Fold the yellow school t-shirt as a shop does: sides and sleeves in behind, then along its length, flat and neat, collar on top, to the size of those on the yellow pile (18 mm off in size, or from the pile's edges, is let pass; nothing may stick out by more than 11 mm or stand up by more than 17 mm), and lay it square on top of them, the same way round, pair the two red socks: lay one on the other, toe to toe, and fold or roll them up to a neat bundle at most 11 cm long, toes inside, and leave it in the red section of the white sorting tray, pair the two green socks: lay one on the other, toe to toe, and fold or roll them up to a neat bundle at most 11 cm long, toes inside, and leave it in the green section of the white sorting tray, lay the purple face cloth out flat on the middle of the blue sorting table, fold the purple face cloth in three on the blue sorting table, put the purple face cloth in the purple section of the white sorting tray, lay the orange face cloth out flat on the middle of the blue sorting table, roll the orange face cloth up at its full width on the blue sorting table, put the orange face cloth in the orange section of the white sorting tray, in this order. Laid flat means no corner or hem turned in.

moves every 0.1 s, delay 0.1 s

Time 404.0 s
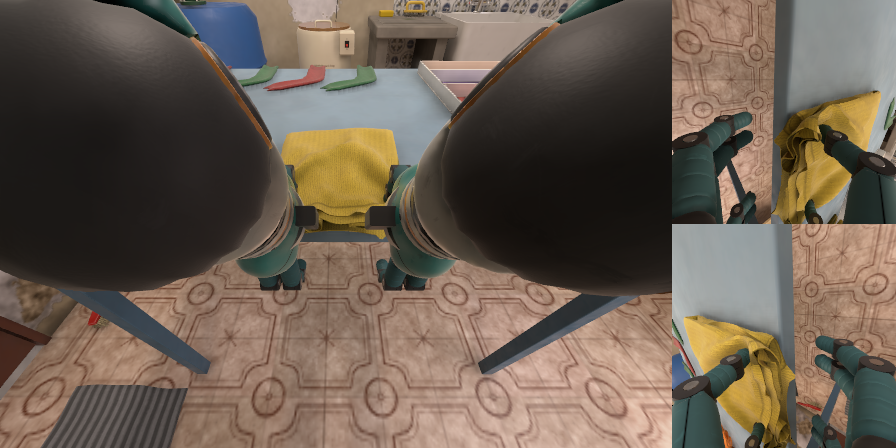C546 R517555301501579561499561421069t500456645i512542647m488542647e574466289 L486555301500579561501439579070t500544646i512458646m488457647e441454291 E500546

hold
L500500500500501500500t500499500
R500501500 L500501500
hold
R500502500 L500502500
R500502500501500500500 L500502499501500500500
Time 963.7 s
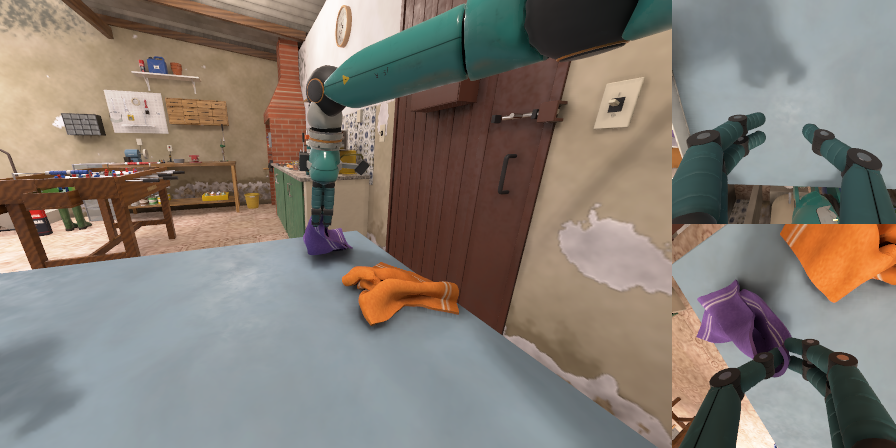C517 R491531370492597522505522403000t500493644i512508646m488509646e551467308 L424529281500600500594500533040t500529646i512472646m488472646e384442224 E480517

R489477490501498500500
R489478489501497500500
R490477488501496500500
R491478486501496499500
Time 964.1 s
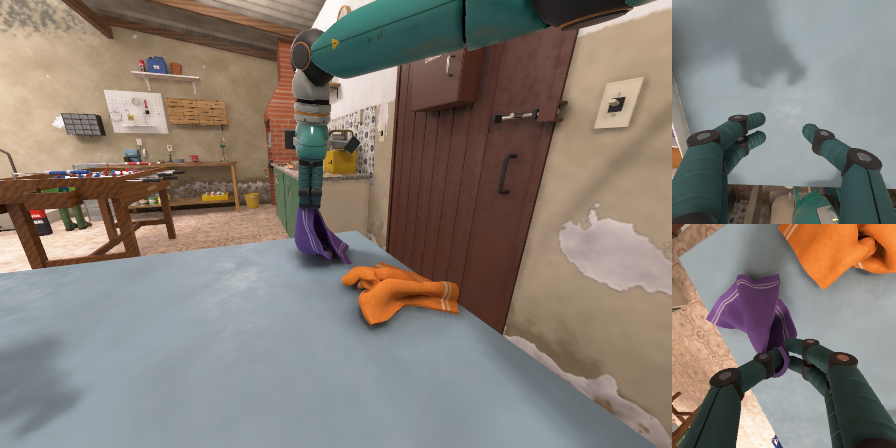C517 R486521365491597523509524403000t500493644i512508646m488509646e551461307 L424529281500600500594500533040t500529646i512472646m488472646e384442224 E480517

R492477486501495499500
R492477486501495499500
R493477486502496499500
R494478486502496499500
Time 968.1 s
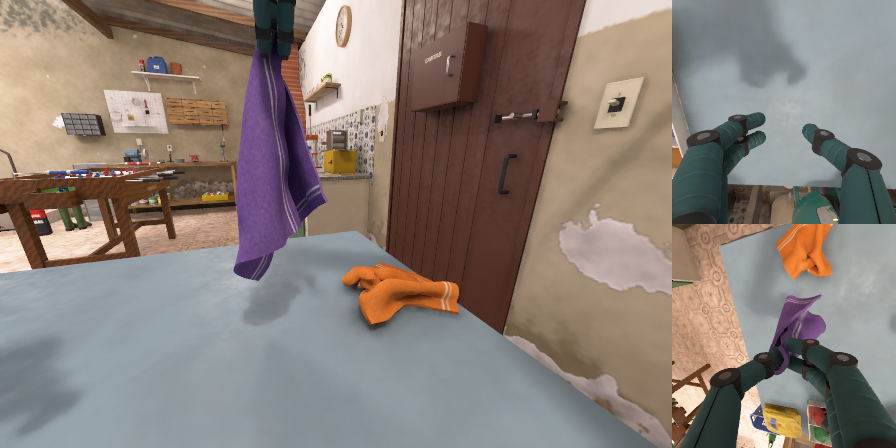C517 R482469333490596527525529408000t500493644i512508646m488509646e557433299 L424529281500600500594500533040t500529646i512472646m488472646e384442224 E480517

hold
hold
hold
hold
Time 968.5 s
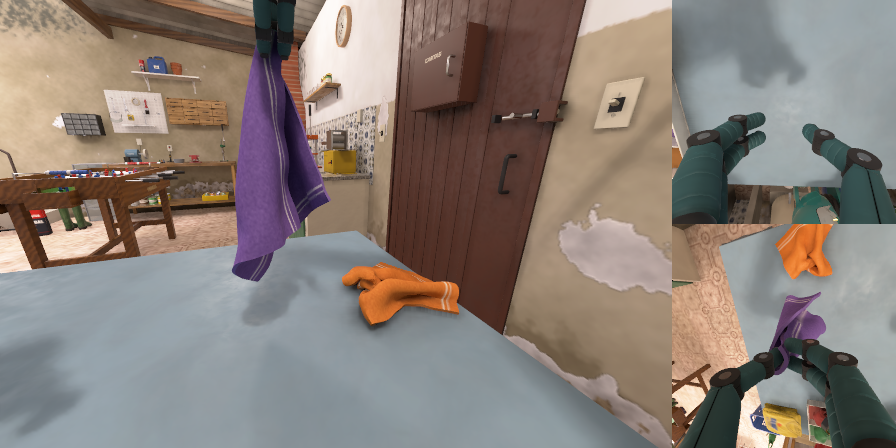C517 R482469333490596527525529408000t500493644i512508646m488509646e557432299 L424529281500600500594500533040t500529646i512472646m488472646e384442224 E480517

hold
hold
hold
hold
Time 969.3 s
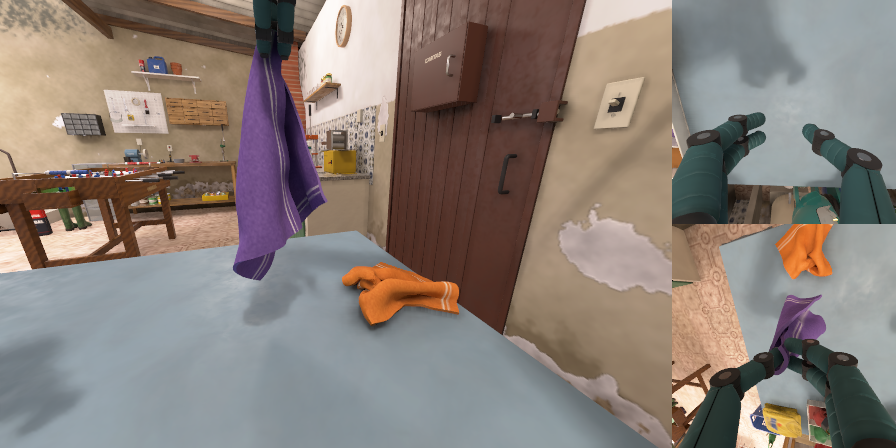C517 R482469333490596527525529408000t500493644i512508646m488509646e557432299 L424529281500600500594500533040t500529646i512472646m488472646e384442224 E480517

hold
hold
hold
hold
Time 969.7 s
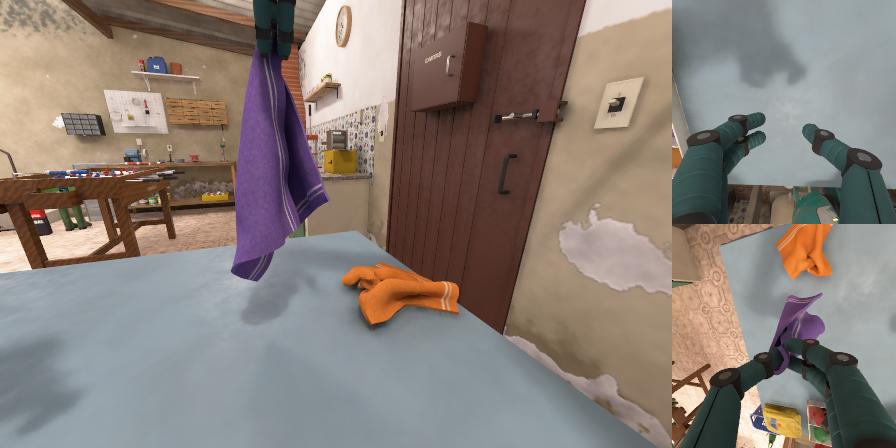C517 R482469333490596527525529408000t500493644i512508646m488509646e557432299 L424529281500600500594500533040t500529646i512472646m488472646e384442224 E480517

hold
hold
hold
hold
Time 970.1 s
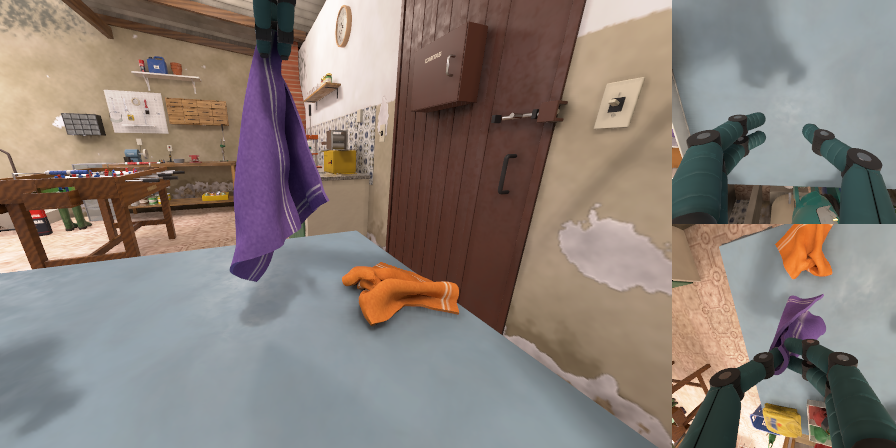C517 R482469333490596527525529408000t500493644i512508646m488509646e557432299 L424529281500600500594500533040t500529646i512472646m488472646e384442224 E480517

hold
hold
hold
hold
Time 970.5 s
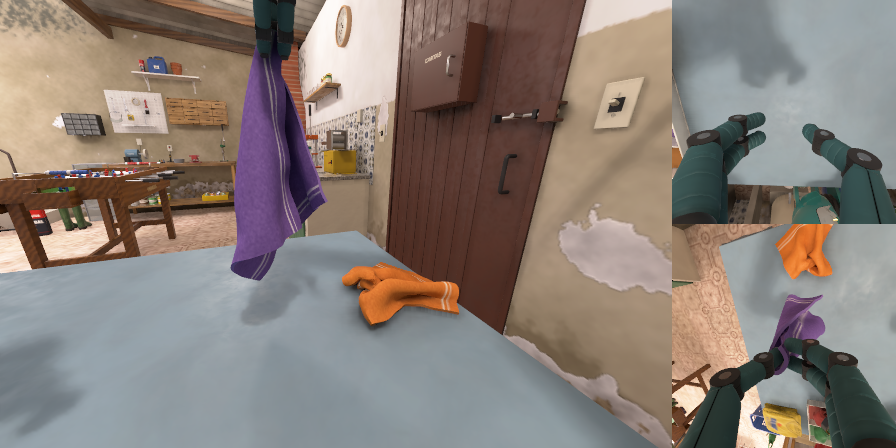C517 R482469333490596527525529408000t500493644i512508646m488509646e557432299 L424529281500600500594500533040t500529646i512472646m488472646e384442224 E480517

hold
hold
hold
hold
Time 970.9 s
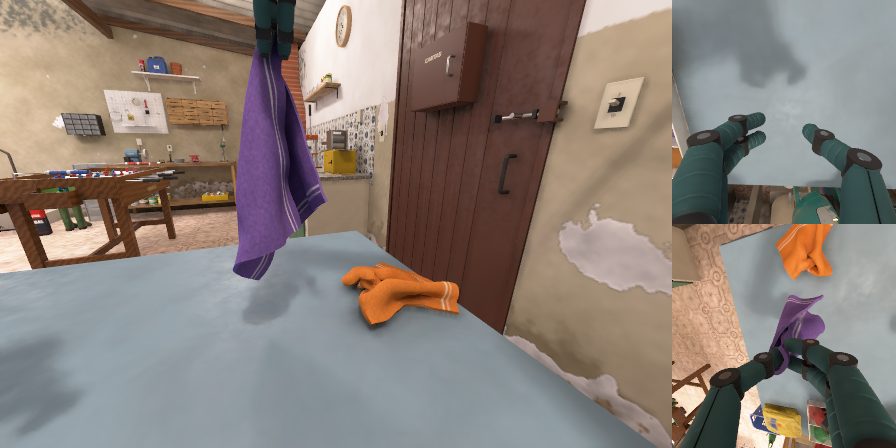C517 R482469333490596527525529408000t500493644i512508646m488509646e557433299 L424529281500600500594500533040t500529646i512472646m488472646e384442224 E480517

hold
hold
hold
hold
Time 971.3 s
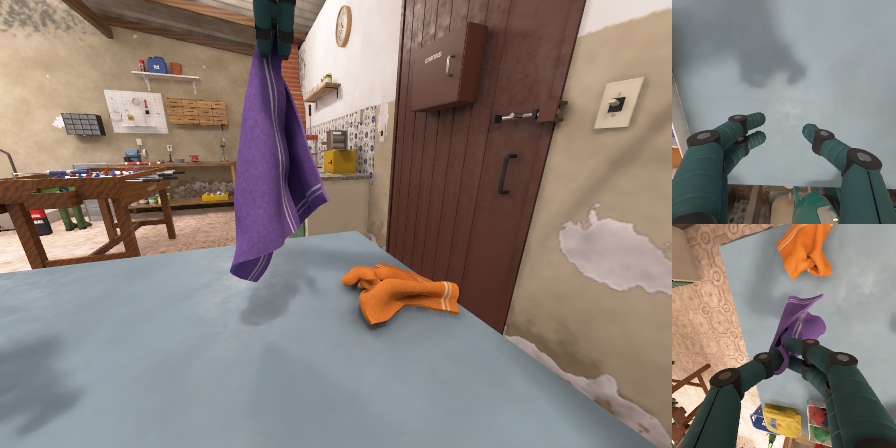C517 R482469333490596527525529408000t500493644i512508646m488509646e557433299 L424529281500600500594500533040t500529646i512472646m488472646e384442224 E480517

hold
hold
hold
hold
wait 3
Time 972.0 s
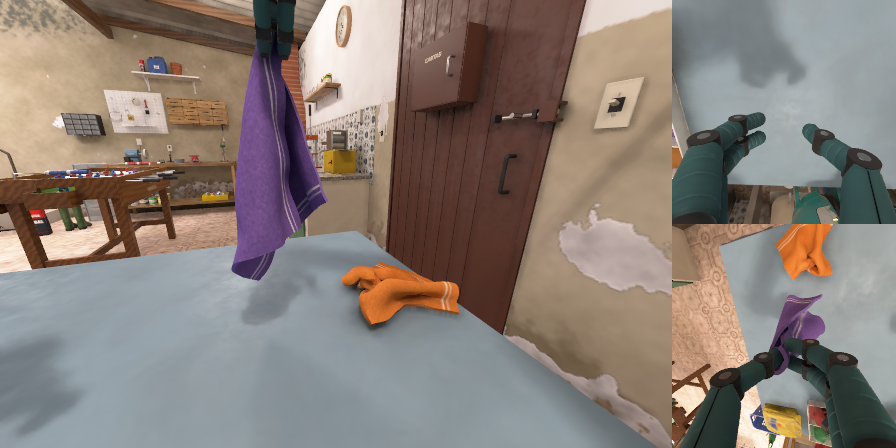C517 R482469333490596527525529408000t500493644i512508646m488509646e557432299 L424529281500600500594500533040t500529646i512472646m488472646e384442224 E480517

hold
hold
B500502500
B500506500
B500511500
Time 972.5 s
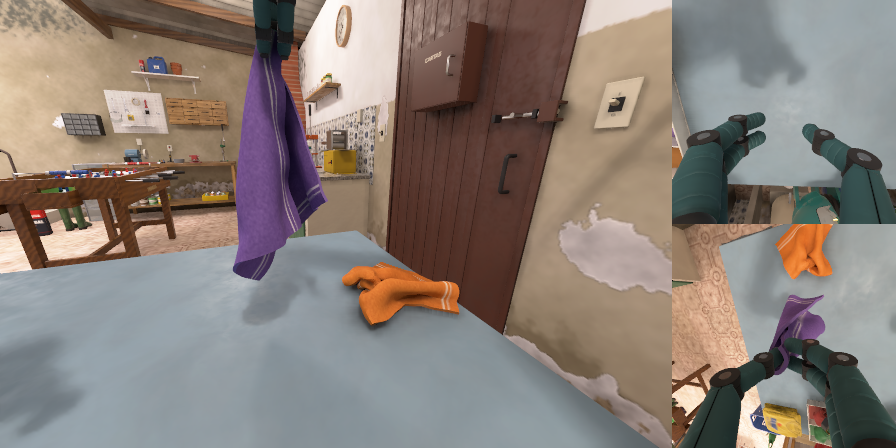C517 R482469333490596527525529408000t500493644i512508646m488509646e557433299 L424529281500600500594500533040t500529646i512472646m488472646e384442224 E480517

B500517499
B499522499
B499527499
B499530499
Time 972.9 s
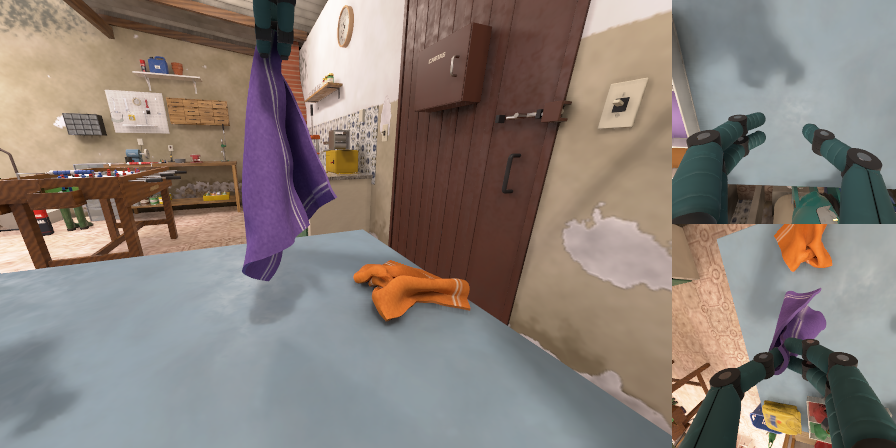C517 R482469333490596527525529408000t500493644i512508646m488509646e557433299 L424529281500600500594500533040t500529646i512472646m488472646e384442224 E480517

B499533499
B499535499
B500536499
B500537499
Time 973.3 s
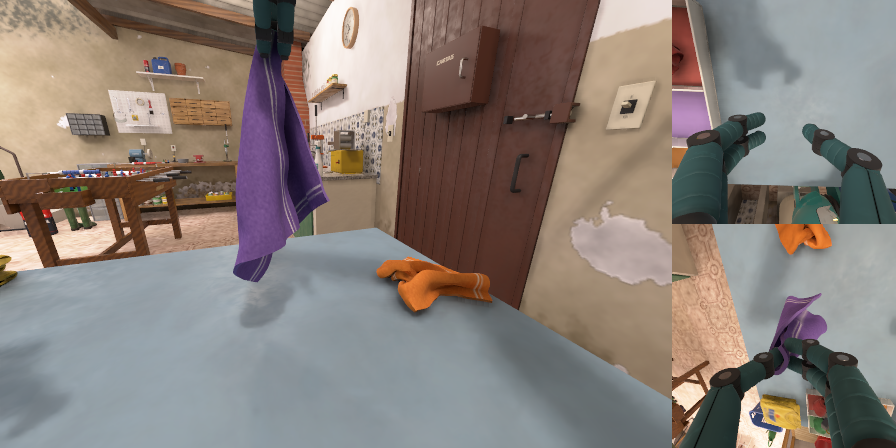C517 R482469333490596527525529408000t500493644i512508646m488509646e558433299 L424529281500600500594500533040t500529646i512472646m488472646e384443224 E480517

B499536499
B499534499
B499531499
B499529499
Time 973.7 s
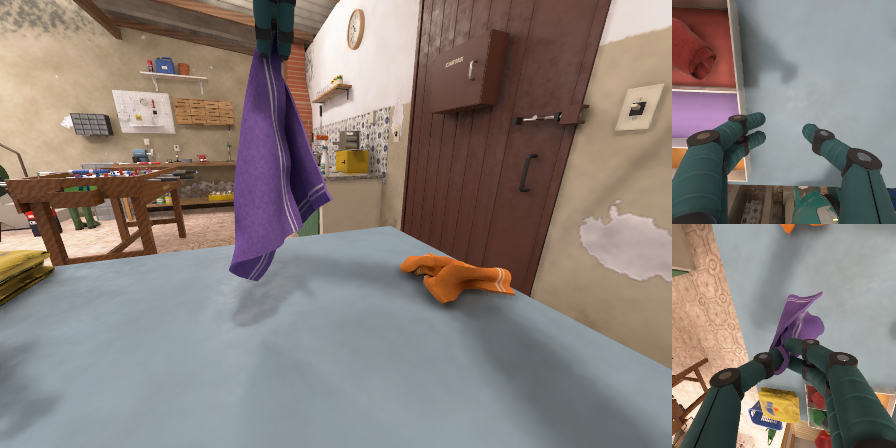C517 R482469333490596527525529408000t500493644i512508646m488509646e558433299 L424529281500600500594500533040t500529646i512472646m488472646e384443225 E480517

R501500501 B500525499
B500519500
B500514500
B500509500
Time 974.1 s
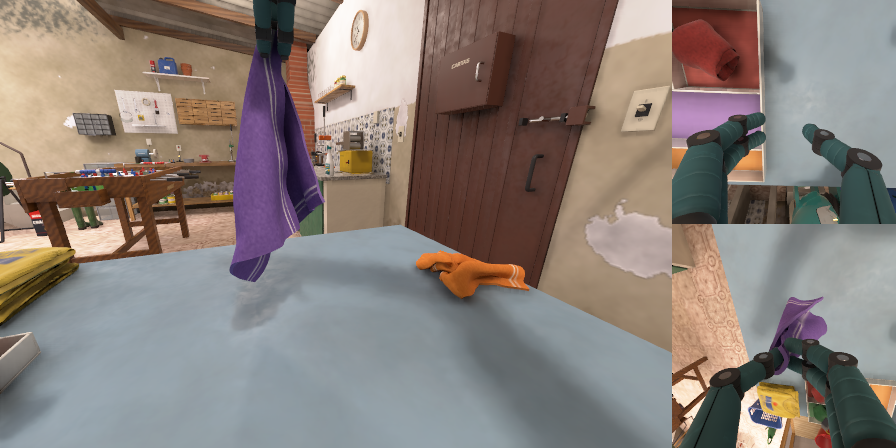C517 R482469333491596527525529408000t500493644i512508646m488509646e559432300 L424530281501600500594499533040t500529646i512472646m488472646e385442225 E480517

hold
hold
hold
hold
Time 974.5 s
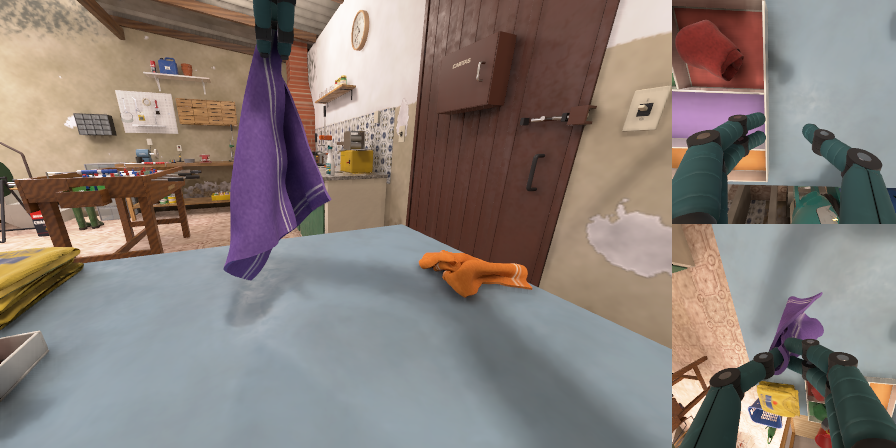C517 R482469333490596527525529408000t500493644i512508646m488509646e557432299 L424529281500600500594500533040t500529646i512472646m488472646e384443224 E480517

hold
hold
hold
E505498
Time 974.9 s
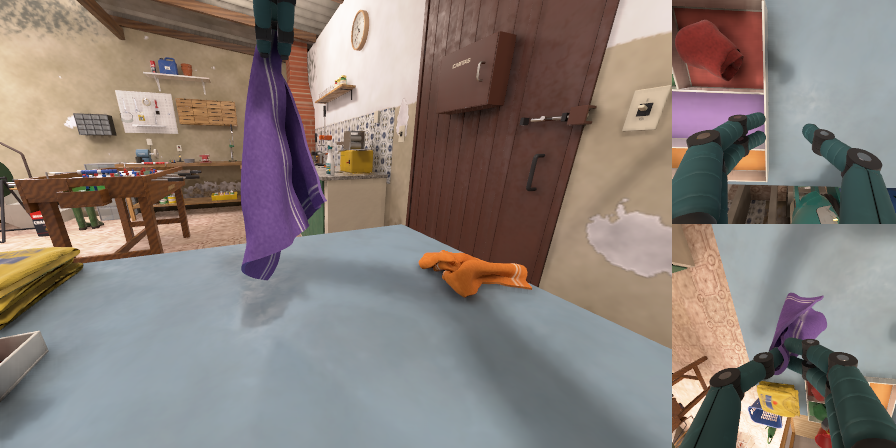C517 R482469333490596527525529408000t500493644i512508646m488509646e558433299 L424529281500600500594500533040t500529646i512472646m488472646e384443224 E480517

E525488
E550475
E567467
E562469
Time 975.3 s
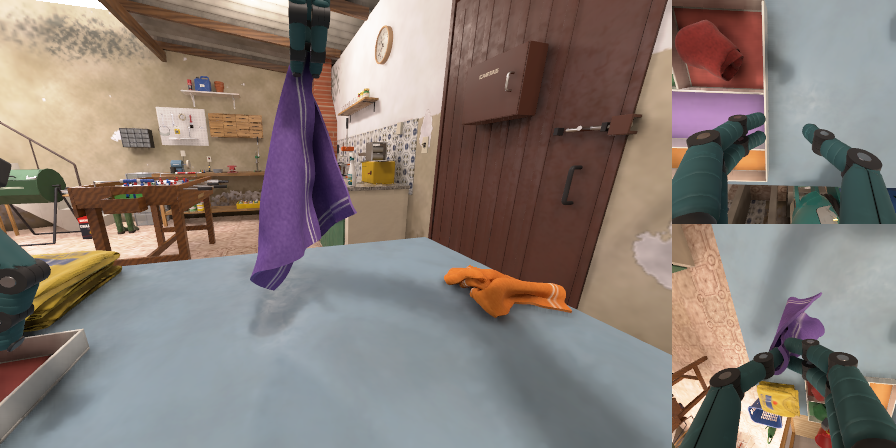C512 R499471334495596528510529405000t500493644i512508646m488509646e569434289 L434531292500600500598500518040t500529646i512472646m488472646e385444243 E489513

hold
hold
hold
hold
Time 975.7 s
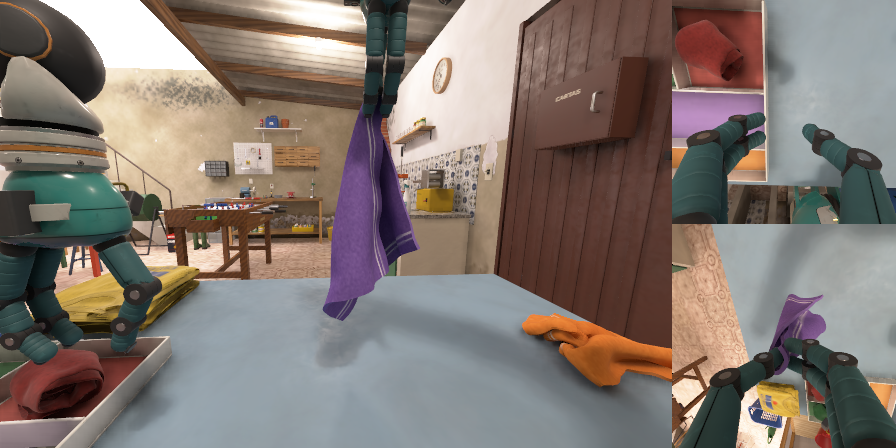C509 R514472333499596529497529404000t500493644i512508646m488509646e576436279 L444533300500600500600500504040t500529646i512472646m488472646e388446258 E497509

hold
hold
hold
hold
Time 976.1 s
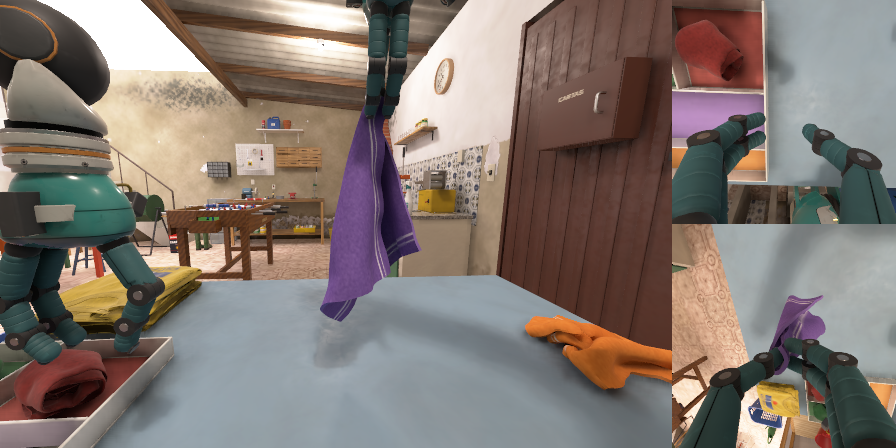C508 R514473333499596529497529404000t500493644i512508646m488509646e577436279 L444533301500600500600500504040t500529646i512472646m488472646e389446259 E497509

hold
R500500500500497499500
R499500500500493498500
R499500500501489498500
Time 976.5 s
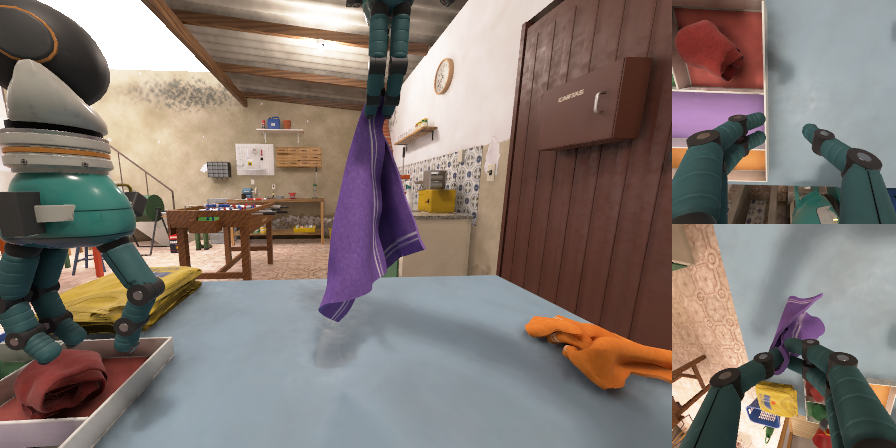C508 R514473333499596529502529404000t500493644i512508646m488509646e576436279 L444533301500600500600500504040t500529646i512472646m488472646e389446259 E497509

R499499499501486497500
R499499499500485497500
R499500499500485497500
R499501499501485496500
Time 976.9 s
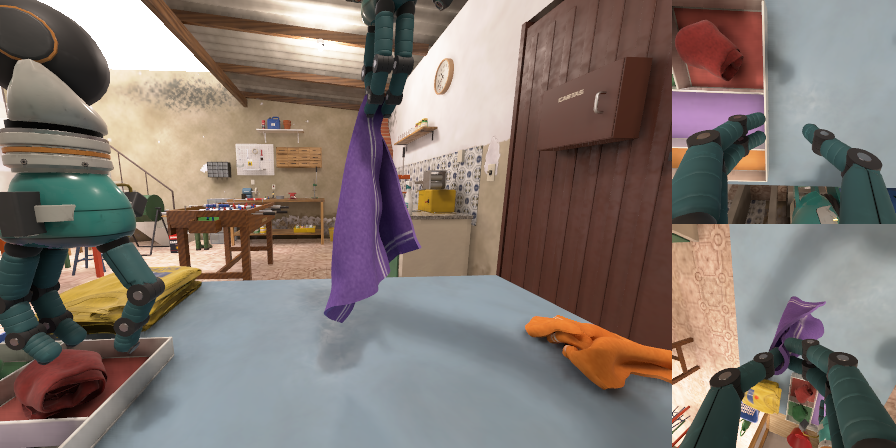C508 R513472333497596529523529407000t500493644i512508646m488508646e577437279 L444533301500600500600500504040t500529646i512472646m488472646e389446259 E497509

R500500499501484496500
R499499499501484497500
R499500499500485497500
R499500498500485496500
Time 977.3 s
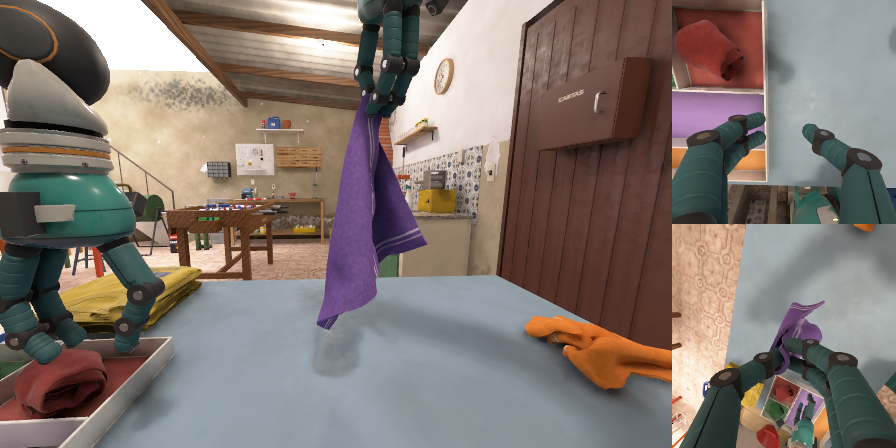C508 R513472332495595529543529414000t500493644i512508646m488508646e578437279 L444533301500600500600500504040t500529646i512472646m488472646e389446259 E497509

R499500498501485496500
R499500498501485497500
R500500498501484497500
R501500498501484497500
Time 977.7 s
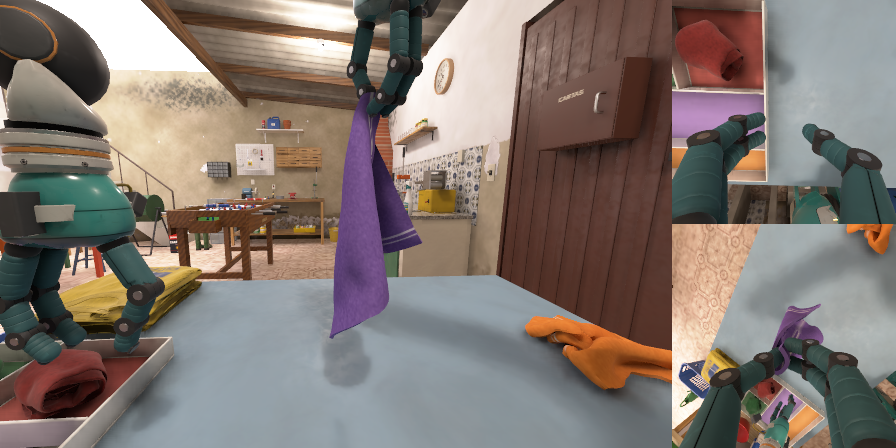C508 R513472332494596529563526427000t500493644i512508646m488508646e578438279 L444533301500600500600500504040t500529646i512472646m488472646e389446259 E497509

R501500499501485498500
R501501498502485498500
R501500497502484498500
R502500496502484498500
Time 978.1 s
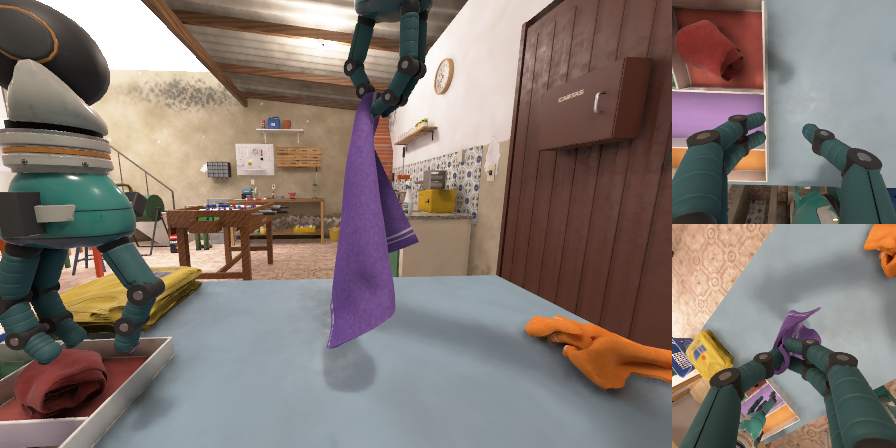C508 R513473331490595530581525447000t500493644i512508646m488508646e582439279 L444533301500600500600500504040t500529646i512472646m488472646e389446259 E497509

R502500496502485498500
R501500497502485498500
R501500497502485498500
R502501496502484497500
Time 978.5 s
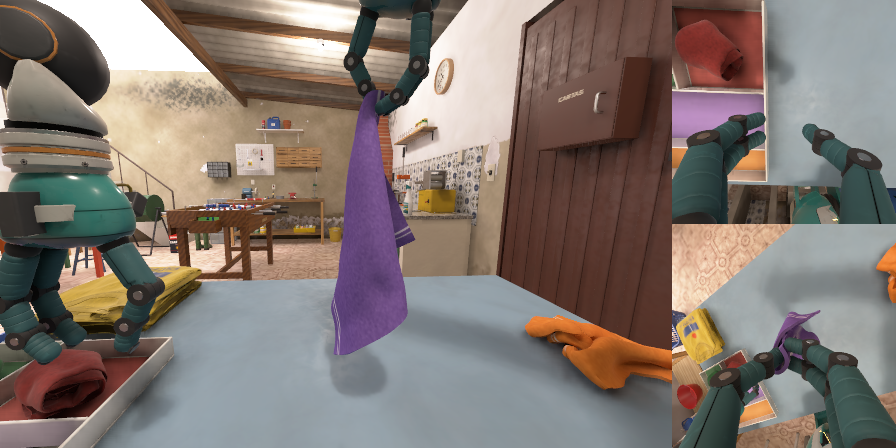C508 R514473329486594530591524467000t500493644i512508646m488508646e585441279 L444533301500600500600500504040t500529646i512472646m488472646e389446259 E497509

R502501496502484497500
R501501496502485498500
R501501496502485498500
R501500496502485498500
